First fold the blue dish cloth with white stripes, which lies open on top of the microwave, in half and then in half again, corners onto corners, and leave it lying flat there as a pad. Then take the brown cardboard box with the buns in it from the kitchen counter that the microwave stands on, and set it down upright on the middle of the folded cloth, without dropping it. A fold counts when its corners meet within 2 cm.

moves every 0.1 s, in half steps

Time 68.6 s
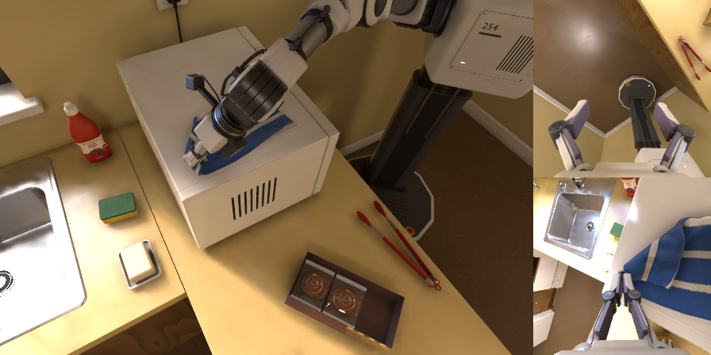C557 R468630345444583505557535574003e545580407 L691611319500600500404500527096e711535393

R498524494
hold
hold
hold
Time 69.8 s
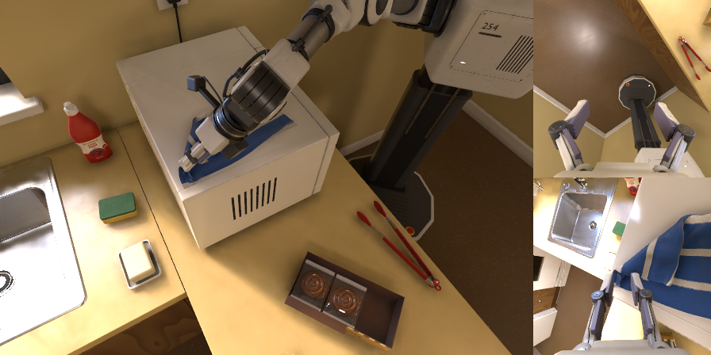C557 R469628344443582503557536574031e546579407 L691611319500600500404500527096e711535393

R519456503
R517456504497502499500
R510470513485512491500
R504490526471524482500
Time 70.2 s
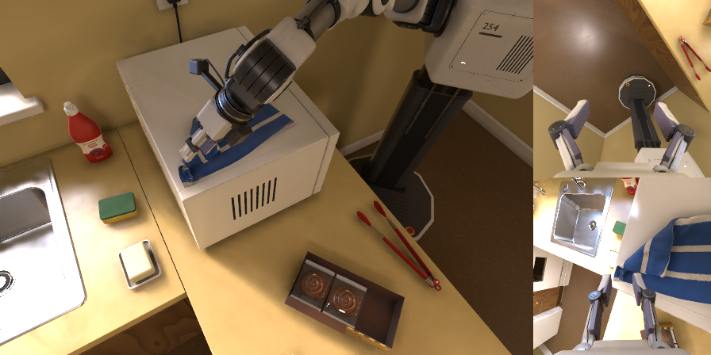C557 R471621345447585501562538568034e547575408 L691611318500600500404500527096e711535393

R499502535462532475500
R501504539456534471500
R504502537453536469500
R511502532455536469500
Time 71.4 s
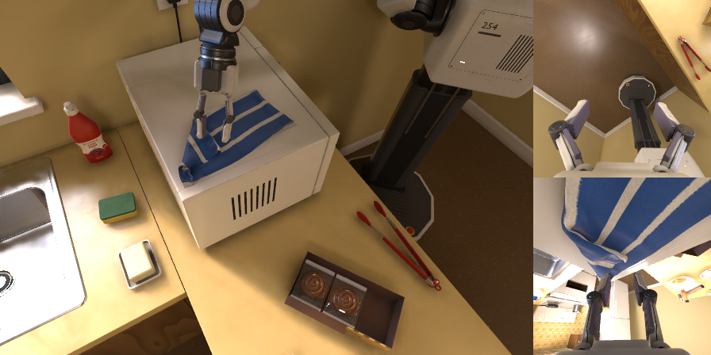C557 R477624358491587451599501484037e529565447 L691611319500600500404500527096e711535393

R507522501
hold
hold
hold
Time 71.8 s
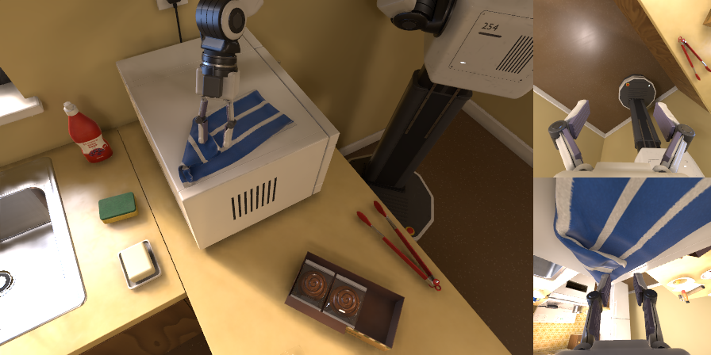C557 R477627357491587451599501484037e528566448 L691611318500600501404500527096e711535393

hold
hold
R504512498
R507526495
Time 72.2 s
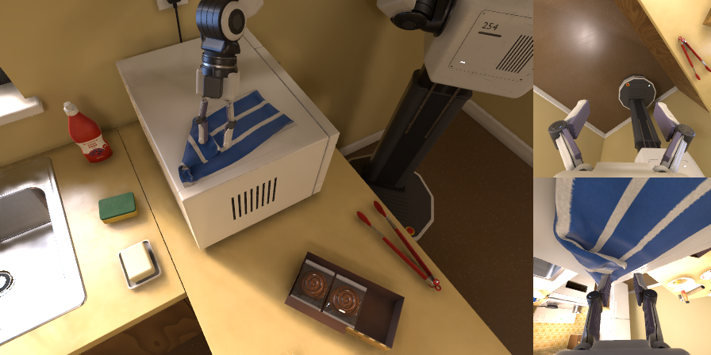C557 R478629357492587451599500484037e528566447 L691611319500600500404500527096e711535393

R508532493
R507528495
R506522498
R503512503500500500490
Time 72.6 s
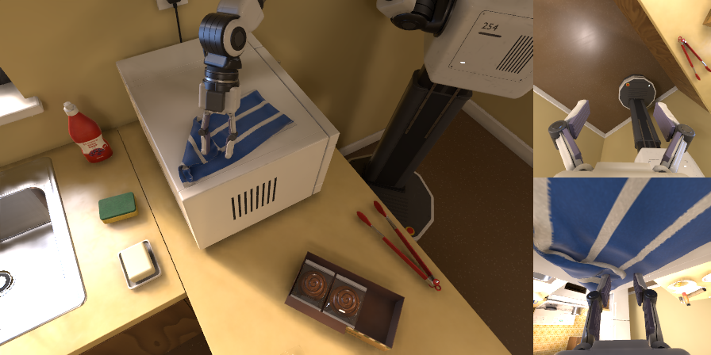C557 R478635356492587451599501484036e528568445 L691611319500600500404500527096e711535393

R500504504
R497500503500500500487
R497500503
R495500504500500500491
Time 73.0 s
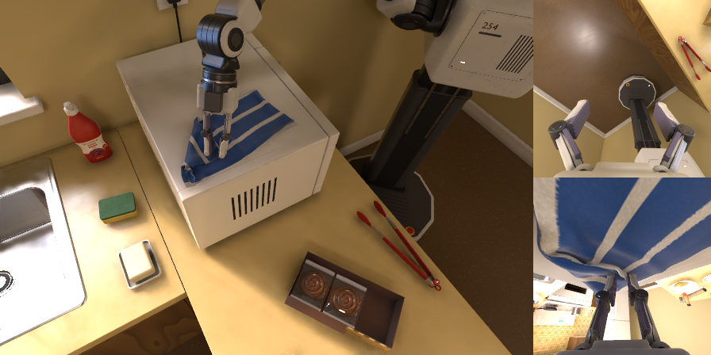C557 R477636356492587451599500484015e527569445 L691611319500600500404500527096e711535393

R495500504
R495498504500500500495
R495498504
R494498502
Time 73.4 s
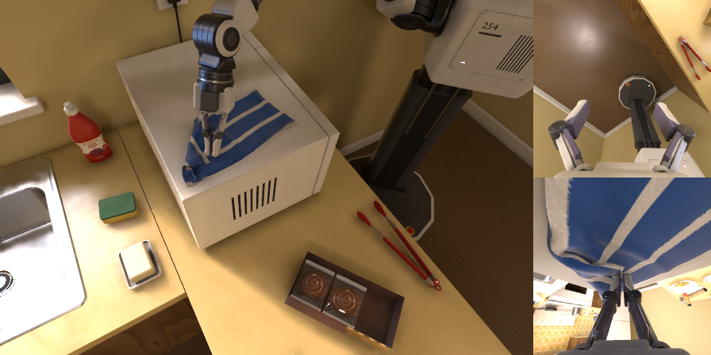C557 R475636356492587451599500484003e527570444 L691611319500600500404500527096e711535393

R497496503
R500490504
R512478513500496500500
R524462521502492499500
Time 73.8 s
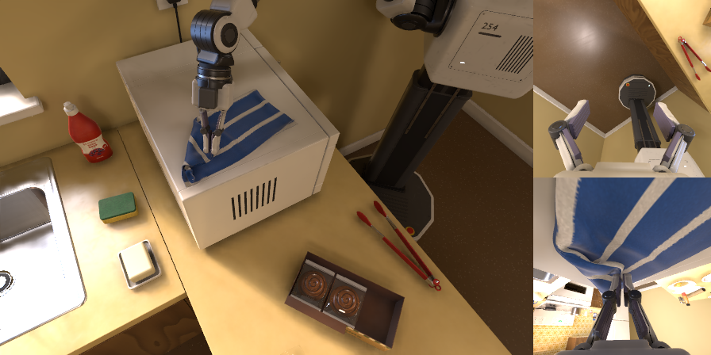C557 R475633357493587451599500486003e527569445 L691611318500600500404500527096e711535393

R529444529504484500500
R528434532506474500500
R518428529504464500500
R508426525502454499500
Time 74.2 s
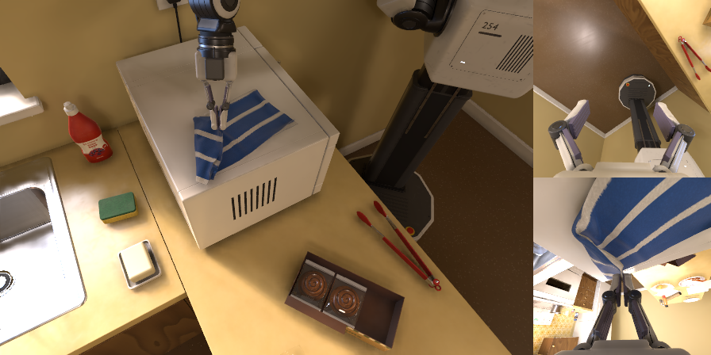C557 R479620363502588453600501505003e528565451 L691611319500600500404500527096e711535393

R502430525502450499500
R502434527502450499500
R504440531500450500500
R507444534500450500500
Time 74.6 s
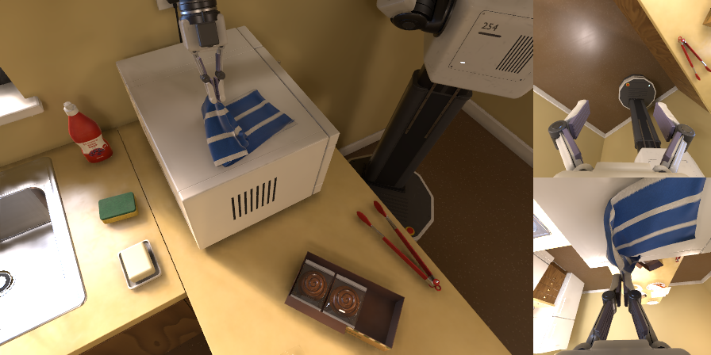C557 R479607369518588457592501540003e529566446 L691611319500600500404500527096e711535393

R509452533502454499500
R509462527502462499500
R508480514500478500500
R509492505
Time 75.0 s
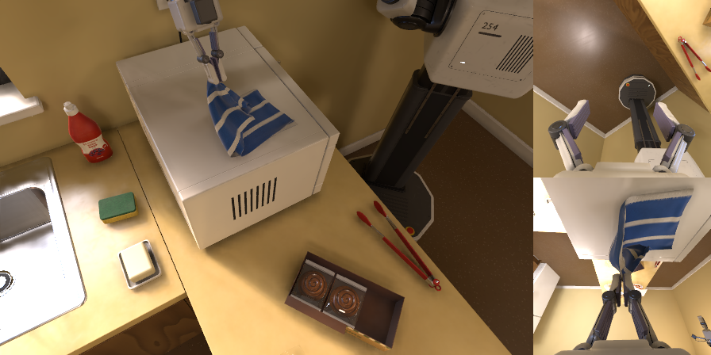C557 R479601373527588462581501558003e528572437 L691611319500600500404500527096e711535393

hold
hold
hold
hold
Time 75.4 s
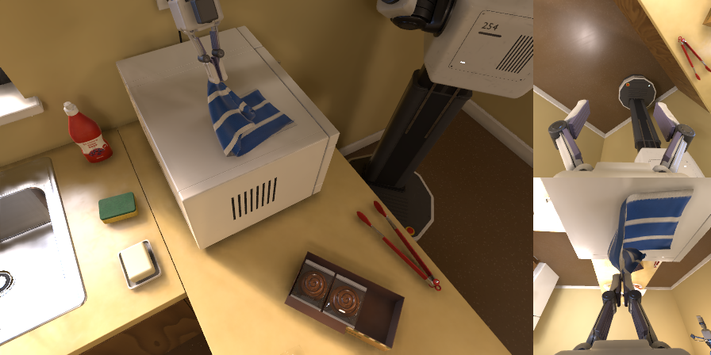C557 R479601373527588462581501558003e528572437 L691611319500600500404500527096e711535393

R508500503
hold
hold
hold
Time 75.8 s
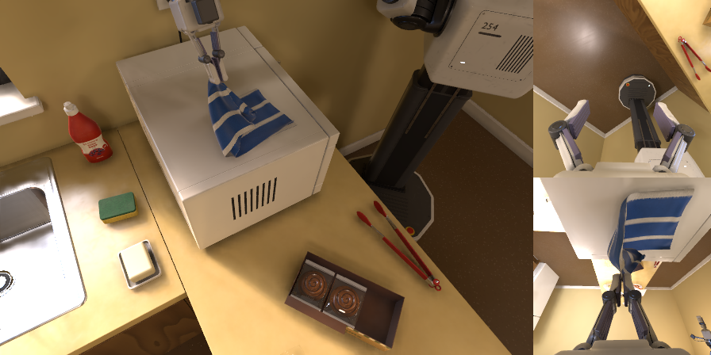C557 R479601373527588462581501558003e528571438 L691611319500600500404500527096e711535393

hold
hold
hold
hold
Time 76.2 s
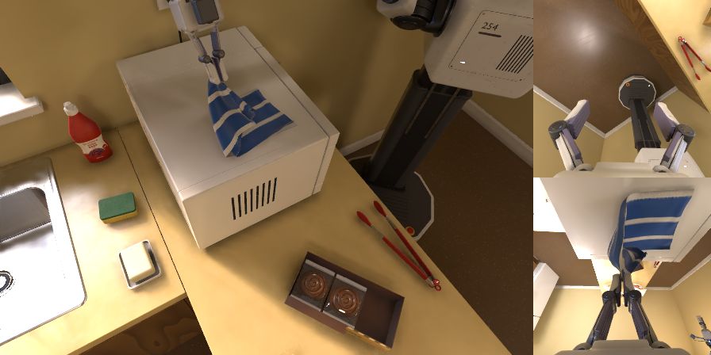C557 R479601373527588462581501558003e528571438 L691611319500600500404500527096e711535393

hold
hold
hold
hold
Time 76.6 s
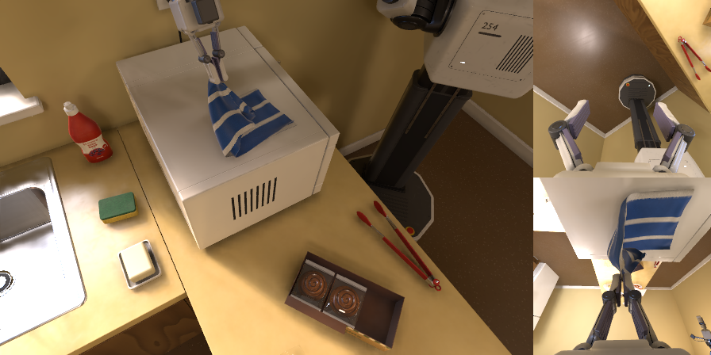C557 R479601373527588462581501558003e528571438 L691611319500600500404500527096e711535393

hold
hold
hold
hold
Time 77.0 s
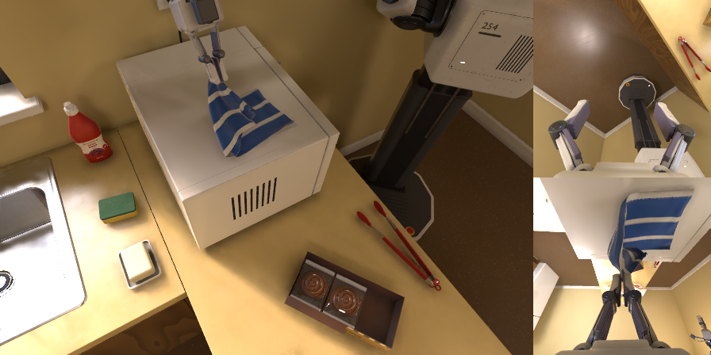C557 R479601373527588462581501558003e528571438 L691611319500600500404500527096e711535393

hold
hold
hold
hold
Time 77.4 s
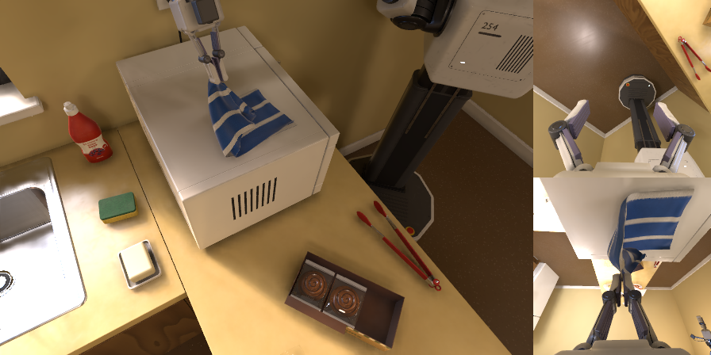C557 R479601373527588462581501558003e528571438 L691611319500600500404500527096e711535393

hold
R517502521500482500500
R527504539500464500500
R533506549500456500500
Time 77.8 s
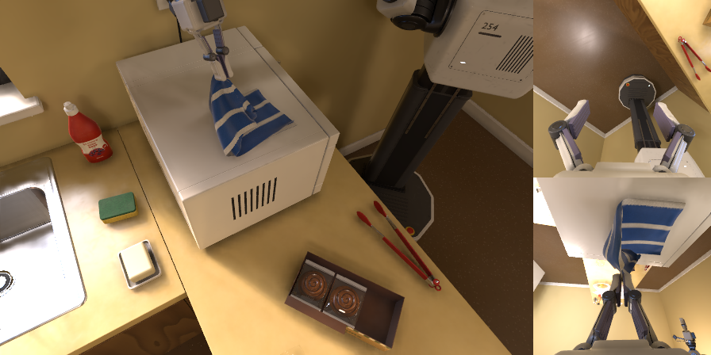C557 R482602377532588466571501570003e528570441 L691611319500600500404500527096e711535393

R535510553502456499500
R539516560502454499500
R541522563502452499500
R544530564502452499500
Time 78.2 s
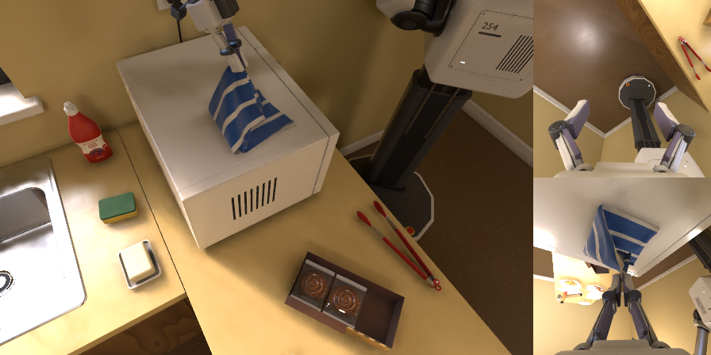C557 R489606389541589479545501590003e527566451 L691611319500600501404500527096e711535393

R540536561502454499500
R534534551502460499500
R527526539502468499500
R515512522502482499500
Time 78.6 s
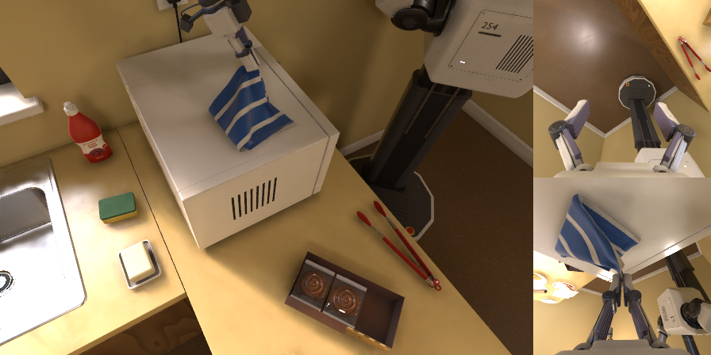C557 R494613397545589490522500597003e525566460 L691611319500600500404500527096e711535392

R508504510
hold
hold
hold
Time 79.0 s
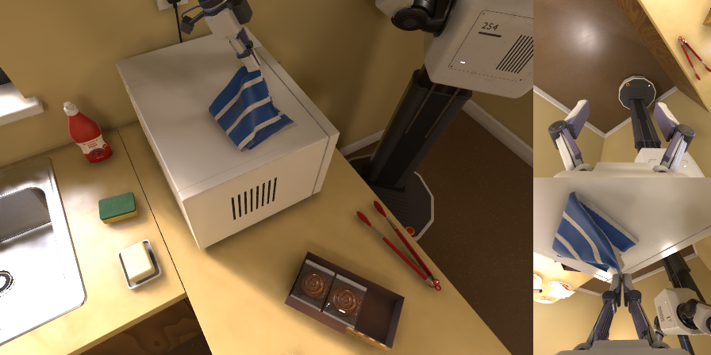C557 R495613398546588491519499598003e525567461 L691611319500600500404500527096e711535392

hold
R503496503
R501496502
hold
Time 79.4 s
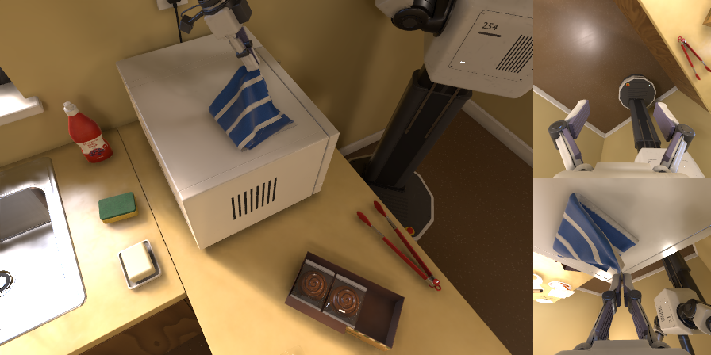C557 R495613398546588491520499598003e525567460 L691611319500600500404500527096e711535393

hold
hold
R510512509498496501500
R512528514498494501500
